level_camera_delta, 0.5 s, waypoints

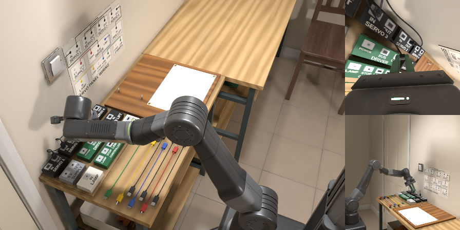R -302 950 852, -8 87 49, -30 -49 82, 14. Base. Camera 1045, 0 72 69, 100 -1 0

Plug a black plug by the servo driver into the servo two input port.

R489498507485520535486 B500500500
